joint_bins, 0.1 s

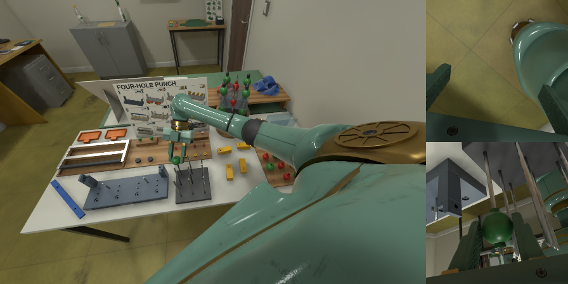R joints 49 24 -44 72 132 -127 -50, 442 -124 925, -44 52 -74, -76 -64 0, 37. L joints -47 53 -14 126 39 -71 62, 97 336 749, 0 0 -100, 0 -100 0, 110. Torso joints 387. Base. Head -38 51. Camera 108 -46 1418, 49 -39 -78, -62 -79 0

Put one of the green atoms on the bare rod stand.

124 123 131 116 117 133 114 63 128 128 128 128 128 128 128 255 128 128 128 128 128 128
